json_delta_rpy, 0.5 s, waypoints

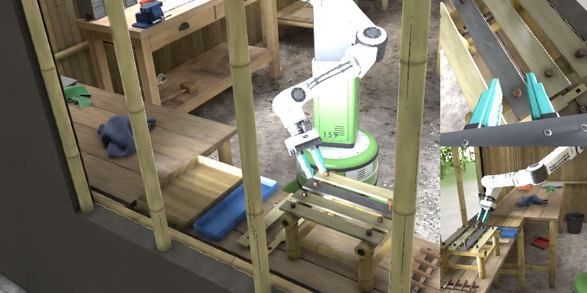R 917 118 233, 41 46 -78, 74 -67 0, 36. Camera 2348 442 1190, -79 -35 -50, -34 93 -11

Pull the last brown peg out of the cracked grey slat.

{"arm": {"position": {"x": 0.3, "y": 0.2, "z": -33.8}, "grip": 0.30}}
